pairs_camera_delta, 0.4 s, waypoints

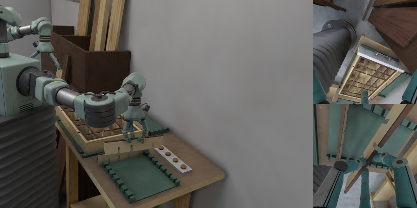R -99 146 1156, -3 97 25, 39 25 -89, 21, tips 0 -5 145, 22 14 146, -22 13 146. L -659 -224 1607, -10 93 36, 0 -37 93, 142, tips 0 109 127, 95 -55 129, -95 -55 129. Base. Camera 715, 11 -92 -37

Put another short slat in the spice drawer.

R: position x=-27 y=-21 z=+41 rotation rx=+0.5 ry=+27.3 rz=+10.3 grip=-15 thumb thumb_x=+0 thumb_y=+14 thumb_z=-8 index index_x=-2 index_y=-13 index_z=-3 middle middle_x=+2 middle_y=-13 middle_z=-4 | L: position x=+0 y=+0 z=+0 thumb thumb_x=+0 thumb_y=+0 thumb_z=+0 index index_x=+1 index_y=-1 index_z=-1 middle middle_x=-1 middle_y=-1 middle_z=-1 | base forward=+0 left=+0 turn_left=+0.0
